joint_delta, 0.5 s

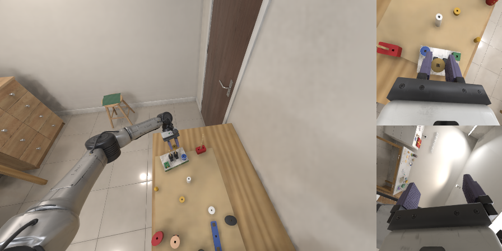R joints 139 6 9 103 143 -54 102, -157 -241 988, -85 49 -20, -41 -35 84, 94. L joints 57 38 -70 59 -69 93 -114, 535 270 168, -44 -56 -70, -78 62 0, 31. Torso joints 489. Base. Head 25 51. Camera 229 32 833, 57 27 -78, 43 -90 0

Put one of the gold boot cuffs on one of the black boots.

L497493498487497497491495 B500500500
